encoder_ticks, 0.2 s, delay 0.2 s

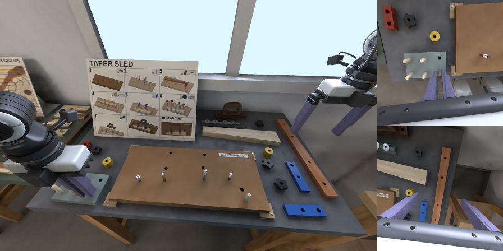R joints 121 57 -120 82 -73 88 -159, 502 -403 112, 0 0 -100, 0 -100 0, 128. L joints 125 73 -124 137 97 -83 63, 309 284 48, 0 0 -100, 5 -100 0, 12. Torso joints 324. Base. Camera 153 3 439, 74 3 -67, 3 -100 0
3420,2693,678,2980,1214,3053,235,128,3475,2877,636,3602,3149,1105,2769,12,324,0,0,2048

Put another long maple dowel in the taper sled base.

3420,2693,678,2980,1214,3053,235,128,3483,2878,644,3601,3161,1095,2767,0,324,0,0,2048
